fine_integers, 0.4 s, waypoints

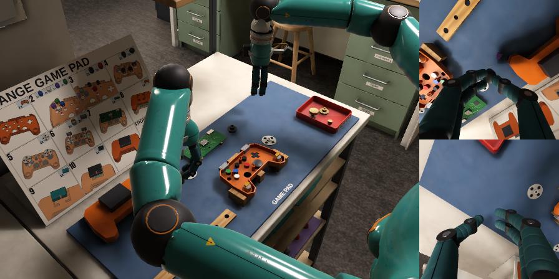R 629 -285 102, 0 0 -100, -61 79 0, 19, tips 0 -19 146, 12 18 147, -12 17 147. L 588 89 89, 0 0 -100, 74 68 0, 7, tips 0 13 145, 12 -11 147, -12 -11 147. Base. Camera 147 525 720, 47 -58 -66, -78 -63 0
62897,-28510,10219,10206,-29707,-6,1914,0,-1867,14598,1152,1777,14718,-1152,1737,14659,58780,8895,8859,12603,28764,-50,669,0,1272,14540,1151,-1114,14686,-1151,-1100,14729,0,0,0

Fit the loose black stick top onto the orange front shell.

62878,-28519,10208,10205,-29707,-8,1966,0,-1871,14593,1152,1787,14713,-1152,1748,14654,55685,5210,11944,15813,27140,-61,0,0,964,14416,1152,-917,14615,-1152,-681,14575,-6,-9,-4
